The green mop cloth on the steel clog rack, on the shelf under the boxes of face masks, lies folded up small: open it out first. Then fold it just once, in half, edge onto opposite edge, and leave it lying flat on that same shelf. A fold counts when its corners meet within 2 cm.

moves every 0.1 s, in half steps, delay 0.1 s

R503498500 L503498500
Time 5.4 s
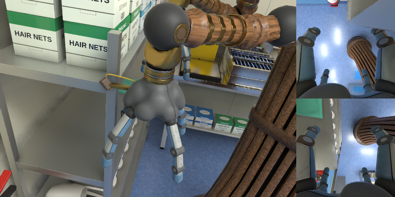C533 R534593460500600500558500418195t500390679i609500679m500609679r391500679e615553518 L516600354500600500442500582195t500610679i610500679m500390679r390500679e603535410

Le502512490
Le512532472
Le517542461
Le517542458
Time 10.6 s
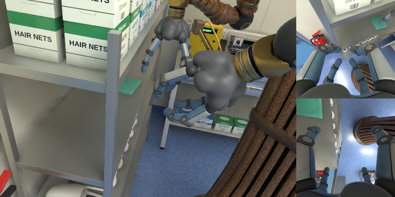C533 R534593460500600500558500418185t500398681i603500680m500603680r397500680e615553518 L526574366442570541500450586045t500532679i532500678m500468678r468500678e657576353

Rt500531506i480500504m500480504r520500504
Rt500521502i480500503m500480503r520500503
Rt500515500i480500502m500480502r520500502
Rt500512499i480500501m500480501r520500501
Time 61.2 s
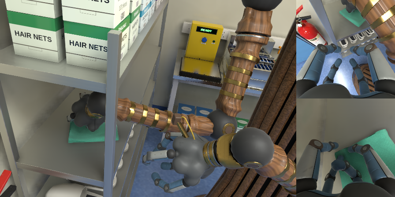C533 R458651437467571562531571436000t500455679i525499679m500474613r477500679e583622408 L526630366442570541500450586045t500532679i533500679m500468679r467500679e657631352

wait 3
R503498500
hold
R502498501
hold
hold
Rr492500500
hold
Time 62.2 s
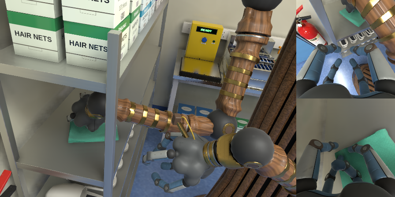C533 R458651438467570563530571436000t500455679i524499679m500474613r477500679e583622408 L526630366442570541500450586045t500532679i533500679m500468679r467500679e657631352

Rr492500500
Rr495500500
hold
hold
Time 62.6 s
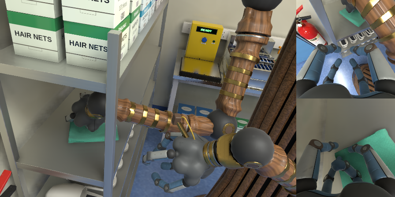C533 R458651438467570563530571436000t500455679i524499679m500474613r468500679e583622408 L526630366442570541500450586045t500532679i533500679m500468679r467500679e657631352

hold
hold
hold
Rr505500500
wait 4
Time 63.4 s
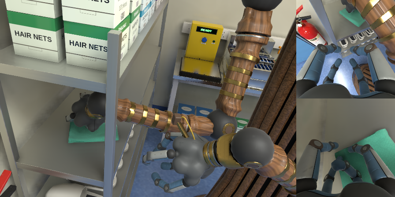C533 R458651438467570563530571436000t500455679i524499679m500474613r473500679e583622408 L526630366442570541500450586045t500532679i533500679m500468679r467500679e657631352

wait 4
R503498500500496497500
R503498500501496496500
R502498501501498498500
hold
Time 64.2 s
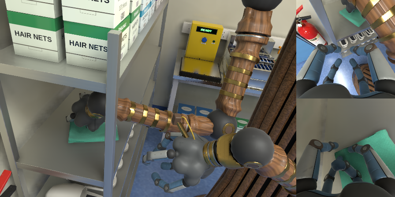C533 R458651437467571562533571437000t500455679i524499679m500474613r473500679e582622408 L526630366442570541500450586045t500532679i533500679m500468679r468500679e657631352

hold
Rr505500500
hold
hold
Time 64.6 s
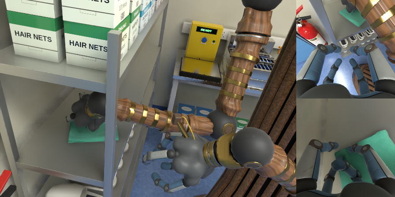C533 R458651438467571562533571437000t500455679i524499679m500474613r476500679e582622408 L526630366442570541500450586045t500532679i533500679m500468679r468500679e657631352

hold
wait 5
Rr505500500
hold
hold
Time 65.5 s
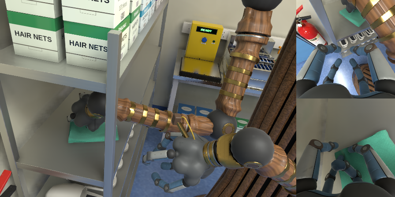C533 R458651438467571562533571437000t500455679i524499679m500474613r479500679e583622408 L526630366442570541500450586045t500532679i533500679m500468679r468500679e657631352

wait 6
Ri495501500
hold
hold
hold
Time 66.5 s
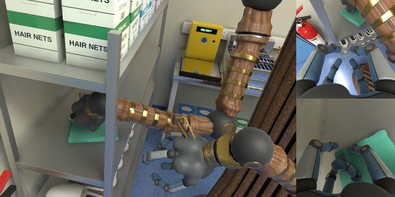C533 R458651438467571562533571438000t500455679i521499679m500474613r482500679e582622408 L526630366442570541500450586045t500532679i533500679m500468679r468500679e657631352

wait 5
Ri505500500
hold
hold
hold
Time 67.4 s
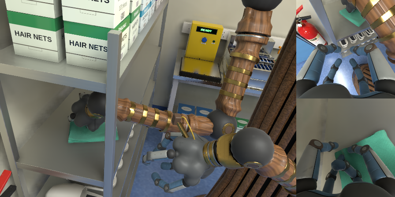C533 R458651438467571562533571437000t500455679i524499679m500474613r482500679e582622408 L526630366442570541500450586045t500532679i533500679m500468679r467500679e657631352

Ri501501500
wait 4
R503492500e498498489
R504486501e498498486
R506484502
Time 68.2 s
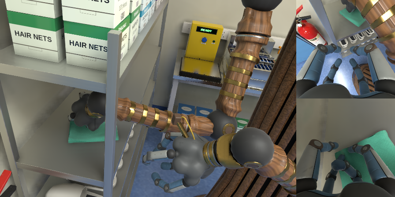C533 R458650438467571562533571437000t500455679i524500679m500474613r483500679e583622407 L526630366442570541500450586045t500532679i533500679m500468679r467500679e657632353

R509486504
R513490506
R514494508
R511496505
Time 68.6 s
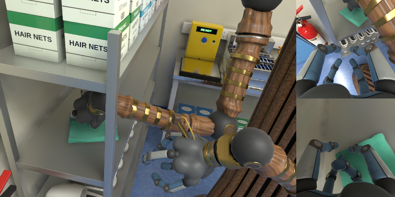C533 R460648439466571562533571437000t500455679i524500679m500474613r483500679e584623409 L526630366442570541500450586045t500532679i533500679m500468679r468500679e657632353

hold
hold
hold
Ri492500500r492500500
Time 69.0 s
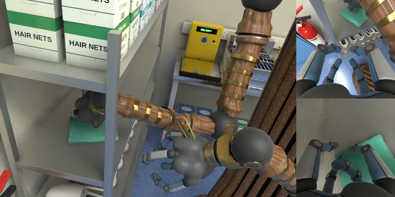C533 R460648439467571562533571437000t500455679i524500679m500474613r483500679e584623409 L526630366442570541500450586045t500532679i533500679m500468679r468500679e657632353

hold
Ri492500500r492500500
Ri492500499r492500500
Ri494500500r492500499
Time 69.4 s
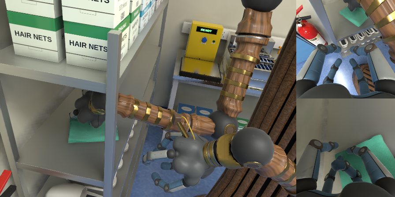C533 R460648439467571562533571437000t500455679i516500679m500474613r474500679e584623409 L526630366442570541500450586045t500532679i533500679m500468679r468500679e657632353

Ri496500500r492500499
Rr491500499
Rr489500501
Rr488500501
